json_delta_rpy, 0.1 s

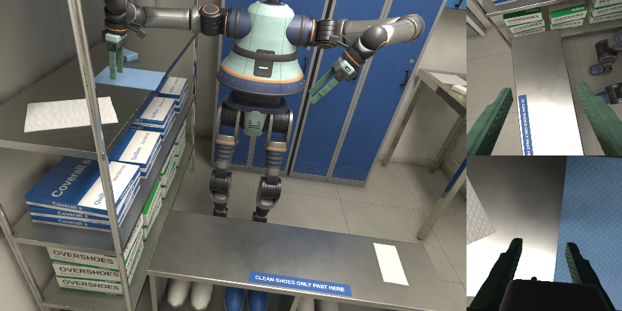R 365 -505 1111, -2 -12 -99, -100 0 2, 50. L 434 159 1147, 1 -55 -83, -100 7 -6, 74. Camera 1379 -42 1541, -82 -2 -58, -10 99 9

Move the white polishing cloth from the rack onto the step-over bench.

{"right": {"position": {"x": 8.6, "y": -2.7, "z": 0.2}, "rotation": {"roll": 0.8, "pitch": 0.1, "yaw": 2.5}}, "left": {"position": {"x": 0.6, "y": -22.5, "z": -2.4}, "rotation": {"roll": -3.0, "pitch": 0.3, "yaw": 0.6}}}
